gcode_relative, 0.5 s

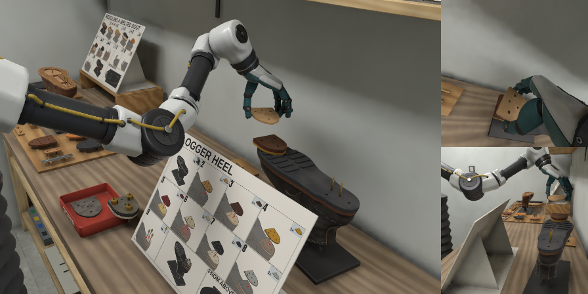R 460 -662 283, 0 -1 -100, 36 -93 1, 67, tips 15 9 124, 21 92 127, 4 90 126, -13 106 122, -28 104 102. Base. Camera -529 -613 658, 90 5 -44, 8 -100 4

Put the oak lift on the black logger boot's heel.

G91 G1 X-0.3 Y0.2 Z0.2 A0.0 B0.0 C0.0 S52.0
M100 (base) -78.0 -65.0 0.3
